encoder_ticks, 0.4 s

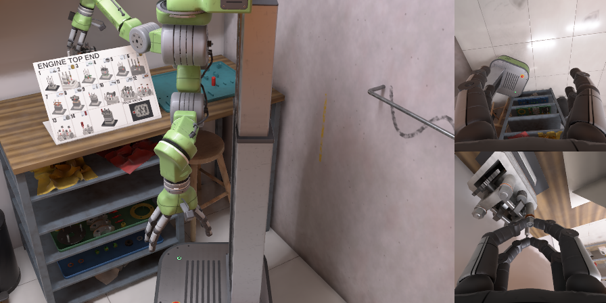R joints 40 16 54 50 62 -129 -80, 560 -517 1033, 39 2 -92, -4 100 0, 6, tips 19 -11 146, 18 11 145, -18 4 146, -18 -5 145. L joints 87 -61 92 77 128 137 -117, 96 468 925, 0 0 -100, 93 37 0, 126, tips 18 74 147, 18 -74 147, -18 -74 147, -18 74 147. Torso joints 738. Base. Camera 22 1412 1782, -4 -84 -54, -100 3 2
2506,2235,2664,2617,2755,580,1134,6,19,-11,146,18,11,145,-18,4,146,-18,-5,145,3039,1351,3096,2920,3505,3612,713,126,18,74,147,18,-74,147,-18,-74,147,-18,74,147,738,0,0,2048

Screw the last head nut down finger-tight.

2437,2179,2720,2628,2528,643,1536,0,19,17,129,18,-27,120,-18,-33,117,-18,32,117,3039,1352,3096,2919,3505,3612,713,126,18,74,147,18,-74,147,-18,-74,147,-18,74,147,739,0,0,2048
